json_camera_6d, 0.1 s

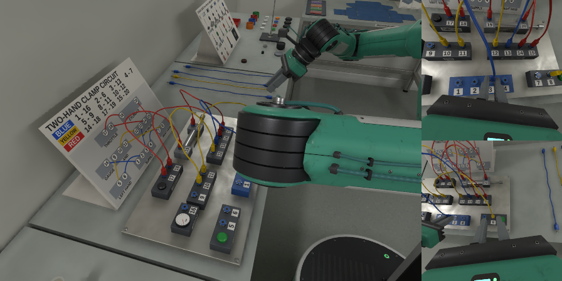R 195 -176 934, -59 58 56, 9 -64 76, 22. L 114 40 871, -51 44 74, 48 -57 67, 12. Base. Camera 684, -1 -76 -65
{"right": {"position": [0.195, -0.176, 0.934], "rotation": [-0.801, -0.500, -0.328, 0.087, -0.640, 0.763], "gripper": 0.022}, "left": {"position": [0.114, 0.040, 0.871], "rotation": [-0.713, -0.696, -0.084, 0.478, -0.571, 0.667], "gripper": 0.012}, "base": [0.000, 0.000, 0.000]}

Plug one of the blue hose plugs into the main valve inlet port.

{"right": {"position": [0.195, -0.176, 0.934], "rotation": [-0.801, -0.501, -0.328, 0.087, -0.640, 0.763], "gripper": 0.022}, "left": {"position": [0.114, 0.043, 0.872], "rotation": [-0.713, -0.696, -0.083, 0.478, -0.570, 0.668], "gripper": 0.000}, "base": [0.000, 0.000, 0.000]}
